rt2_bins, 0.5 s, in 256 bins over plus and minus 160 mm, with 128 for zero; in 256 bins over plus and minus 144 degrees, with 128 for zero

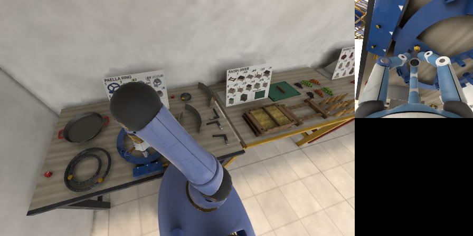R 342 236 84, 0 -1 -100, 100 5 0, 18, tips 0 -16 146, 16 9 146, -15 9 146. Base. Camera 11 133 808, 57 -15 -81, -25 -97 0

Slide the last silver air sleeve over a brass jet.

0 127 136 125 128 128 128 249 128 128 128 128 128 128 128 128 128 128 128 128
